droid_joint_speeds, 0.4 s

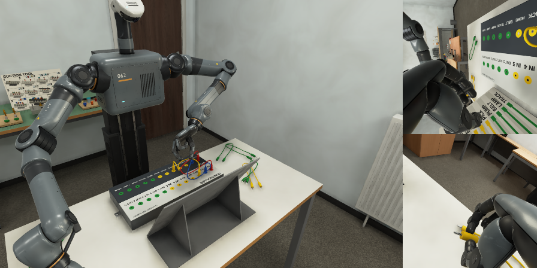R joints 30 51 -29 60 85 -47 -23, 645 -418 65, -4 20 -98, 96 26 1, 1, tips 17 33 107, 25 56 109, 6 45 65, -13 42 58. L joints 36 82 -78 142 27 -11 -36, 404 53 202, 67 -32 -67, 43 90 0, 24, tips 17 -26 123, 25 -67 124, 6 -67 125, -13 -40 67. Torso joints 759. Base. Camera 1104 -448 763, -68 57 -46, 63 77 2

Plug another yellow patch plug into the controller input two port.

[0.08, 0.03, 0.25, -0.18, 0.41, -0.42, -0.19, 1.00, 0.000, 0.000, 0.000, 0.000, 0.000, 0.000, 0.000, 0.000, 0.000, 0.000, 0.000, 0.000, 0.00, 0.00, 0.00, 0.00, 0.00, 0.00, 0.00, 0.75, 0.000, 0.000, 0.000, 0.000, 0.000, 0.000, 0.000, 0.000, 0.000, 0.000, 0.000, 0.000, 0.000, 0.000, 0.000, 0.000]
